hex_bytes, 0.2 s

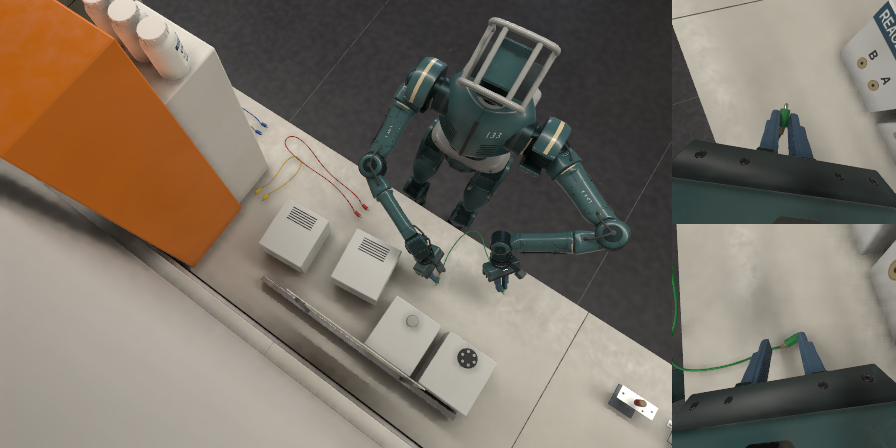R 289 1661 305, 46 82 -34, -59 0 -81, 36. L 488 1596 249, 19 82 -53, -94 0 -35, 13. Base. Camera 1711, -5 96 29, 100 5 0

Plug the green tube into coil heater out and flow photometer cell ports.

81D80D80A7B57FF871AB2800800800800800800FFF800800800
